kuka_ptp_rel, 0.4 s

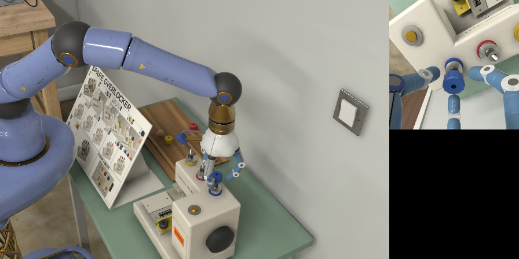R joints 76 44 28 70 -20 70 -65, 344 -488 266, 0 0 -100, 95 30 0, 44, tips 0 -30 146, 26 15 146, -26 15 146. Torso joints 572. Base. Camera -288 -1024 1037, 57 56 -61, 72 -69 4

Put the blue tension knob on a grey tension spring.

PTP_REL {A1 5.39, A2 2.50, A3 10.22, A4 -0.19, A5 -7.58, A6 2.15, A7 -42.33}
GRIP(30.7)
SET_thumb({thumb_x 0.0, thumb_y 5.8, thumb_z -2.5})
SET_index({index_x -7.1, index_y -4.3, index_z -2.2})
SET_middle({middle_x 7.4, middle_y -4.9, middle_z -2.2})
SET_torso({t1 -0.8})
